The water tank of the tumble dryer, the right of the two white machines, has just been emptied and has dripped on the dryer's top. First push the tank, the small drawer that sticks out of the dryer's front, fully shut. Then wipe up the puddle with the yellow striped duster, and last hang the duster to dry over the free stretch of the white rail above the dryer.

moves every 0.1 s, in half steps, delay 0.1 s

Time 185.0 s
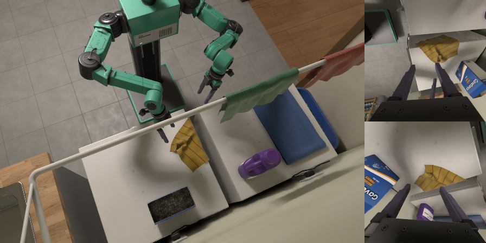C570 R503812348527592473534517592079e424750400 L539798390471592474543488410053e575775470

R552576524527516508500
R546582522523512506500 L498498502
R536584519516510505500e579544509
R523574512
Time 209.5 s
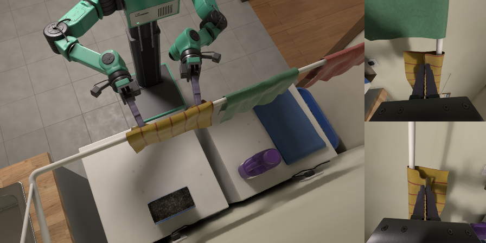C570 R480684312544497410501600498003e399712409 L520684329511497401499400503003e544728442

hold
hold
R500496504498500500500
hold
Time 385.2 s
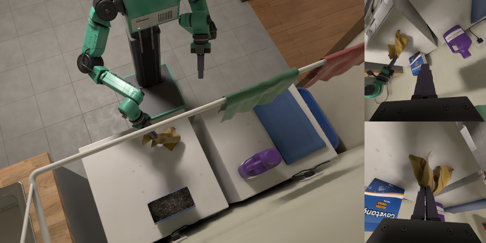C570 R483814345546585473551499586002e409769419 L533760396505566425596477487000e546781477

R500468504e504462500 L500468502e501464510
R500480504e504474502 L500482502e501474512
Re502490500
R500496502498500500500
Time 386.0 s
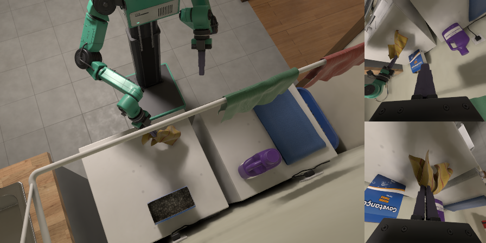C570 R483809345546585473551500586002e409763420 L533755396505566425596477487000e546776479

R497430506498522498500 L507464493491508483500
R497406506496530496500 L509452491488510477500
R497394508496534496500 L511446489486512473500
R495388506496534496500 L511442487486514471500
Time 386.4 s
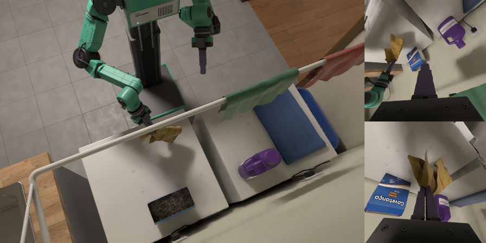C570 R483793346542583463566501575002e407762419 L535747394509560421591463483000e551772475

R496388504494532495500 L513442485486514471500
R496390502491528493500 L513442485486512471500
R496388500491524493500 L511444485486512471500
R496386500489520491500 L509442487484512473500
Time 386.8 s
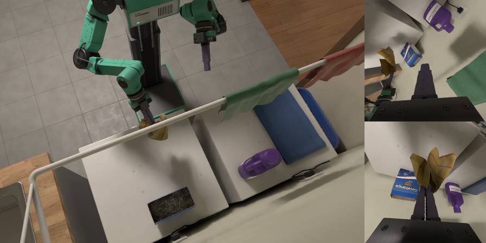C570 R481769347535579450581501559002e410758415 L537734391513549414579442479000e556766472

R496386498485516491500 L509442487484514473500
R498386498481510490500 L509442487486514471500
R498386496479508490500 L511442487486512471500
R496386494479506488500 L509442487484512471500
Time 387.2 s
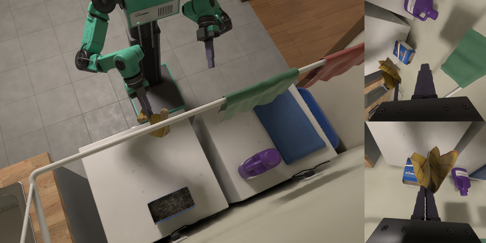C570 R481744346535570438587501550002e414753410 L539722387513536408562425479000e561760470

R498386494479504488500 L507442487484514471500
R498386494477504488500 L507440489484514471500
R498384494477504488500 L509440489484512473500
R498384494477504488500 L509442487486512473500
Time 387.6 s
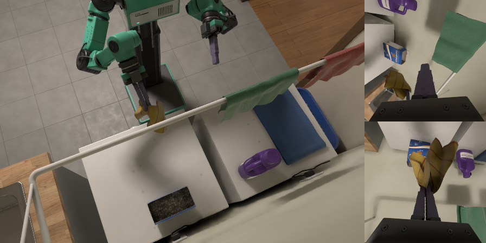C570 R480719344538555426589501546002e418745405 L541710384511523403542411484000e566755471

R499384492475504488500 L507442487486514471500
R499384492473502486500 L507442489484514471500
R501382492473502486500 L507442489484512473500
R501382490471504486500 L507444489486512473500
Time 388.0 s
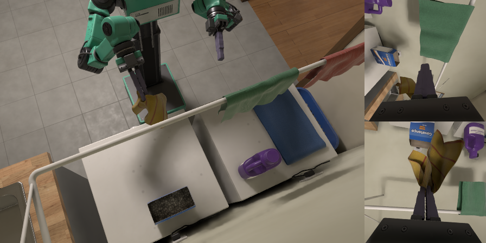C570 R480694342541537417590500544002e422735401 L543697380504511401521403491000e570750471

R503382490469504487500 L505446492486512473500
R505382490469502485500 L505456494488510477500
R505382488469502485500 L504468496491508485500
R505382488467502485500e514462497 L500480498493504493500
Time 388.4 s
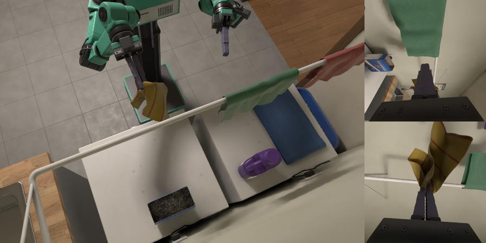C570 R481668338542514410591500542002e427726399 L545687378498501400502400498000e572746472

R505384490467502485500 L498492502498502498500e496502496
R503384490467502485500
R503382490467502485500
R505382490467502485500
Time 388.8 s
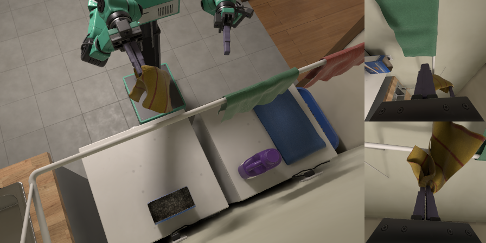C570 R482643335541488409591500541002e431716399 L545686377496500400500400500000e572746471

R505388492469504487500
R503408494473502488500
R502432498479502490500
R500464500
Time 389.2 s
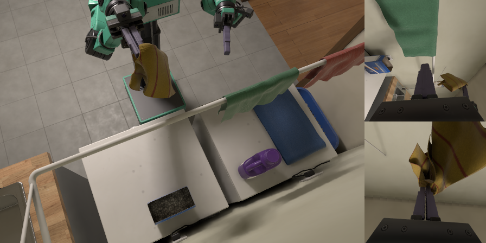C570 R484621333537466413592500539002e437708401 L545686377496500400501400500000e572746471

R498490500496500498500
hold
hold
hold
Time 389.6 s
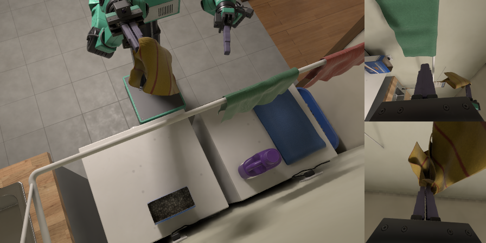C570 R484618333536463415592500539002e437708401 L545686377496500400501400500000e572746471

hold
L500498504
L500498504
R498500504
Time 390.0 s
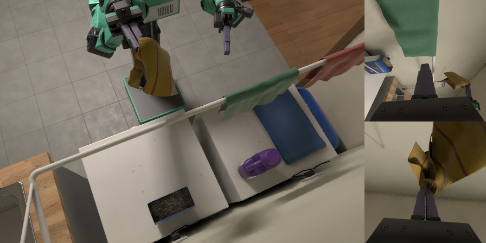C570 R484618333536463415592500539002e437708401 L545686377496500400501400500000e572746472

hold
R498498504
hold
hold
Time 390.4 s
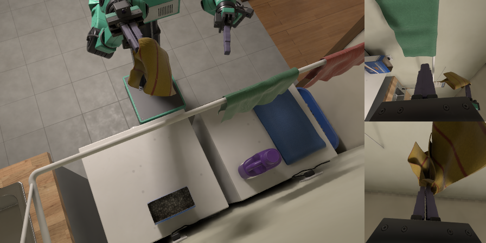C570 R484619333536463414592500539002e437708401 L545686377496500400501400500000e572746472

hold
hold
hold
hold
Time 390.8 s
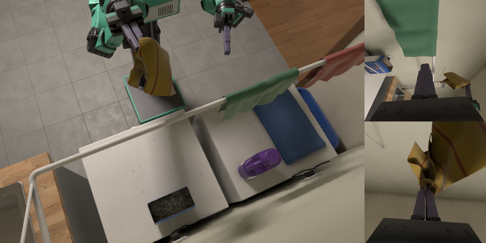C570 R484619333536463414592500539002e437708401 L545686377496500400501400500000e572746472

hold
hold
hold
hold
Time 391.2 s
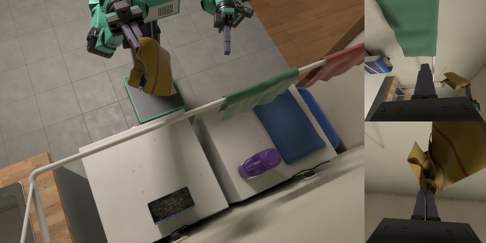C570 R484619333536463414592500539002e437708401 L545686377496500400501400500000e572746472

hold
hold
hold
hold
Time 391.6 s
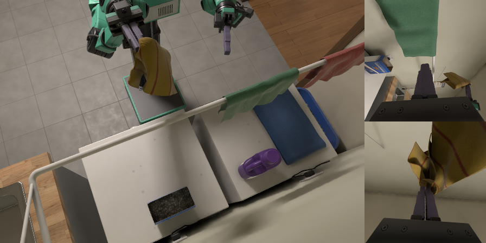C570 R484619333536463414592500539002e437708401 L545686377496500400501400500000e572746472

hold
hold
R496498502497504508500
R494498502492510519500
R492498503488512527500
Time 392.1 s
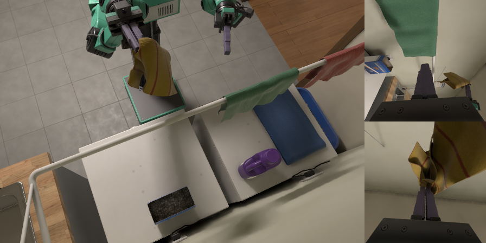C570 R484619333536463414593508536002e436707401 L545686377496500400501400500000e572746472

R490496501489512531500
R492496501489514531500
R492498501489514531500
R494498502489514533500
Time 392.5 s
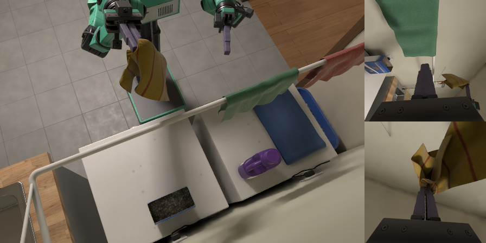C570 R482618332536464414591532525002e433706401 L545686377496500400501400500000e572746472

R494496502487514533500e478488504
R494498500487512531500
R490498501489512531500
R492498501489514531500
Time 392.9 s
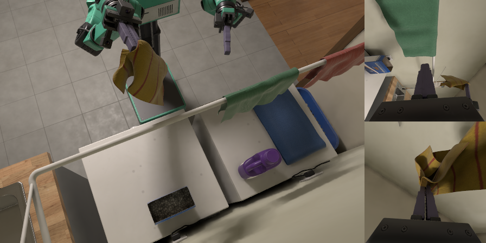C570 R481618331536465414582555512002e428703402 L545686377496500400501400500000e572746471

R492496503489514531500
R494496502489514531500
R494496502487514533500
R494498500487514533500
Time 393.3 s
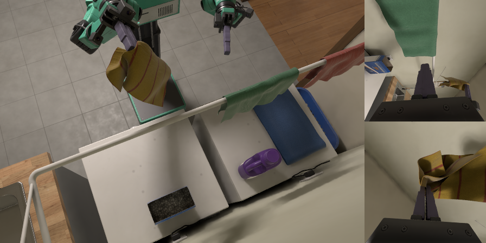C570 R480618331535465413567574497002e425701403 L545686377496500400501400500000e572746471

R492498501489512531500
R492498501489512531500
R492498503487514531500
R494496502487514531500
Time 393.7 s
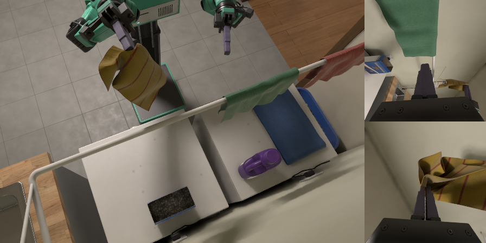C570 R478618330534466413546587484002e423700403 L545686377496500400501400500000e572746471

R494496502489514531500
R494498502489514531500
R494498502489512531500
R494496500490510525500
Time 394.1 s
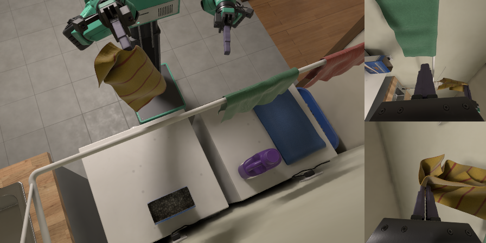C570 R477617330534466412522593472002e420698404 L545686377496500400501400500000e572746471

R494498500494508519500
R496498502497504510500
hold
hold
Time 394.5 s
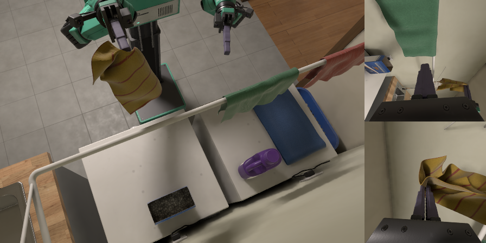C570 R476617330534467412513594469002e420698405 L545686377496500400501400500000e572746471

hold
hold
hold
hold
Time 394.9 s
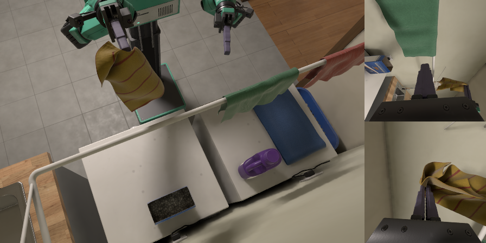C570 R477617330534466412513594469002e420698405 L545686377496500400501400500000e572746471

hold
hold
hold
hold
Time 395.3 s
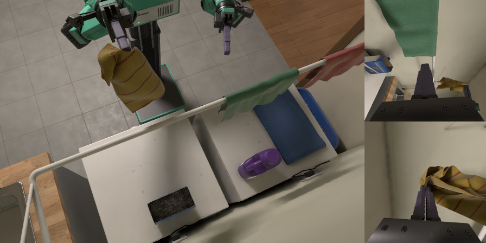C570 R477617330534466412513594469002e420698405 L545686377496500400501400500000e572746471

hold
hold
hold
hold
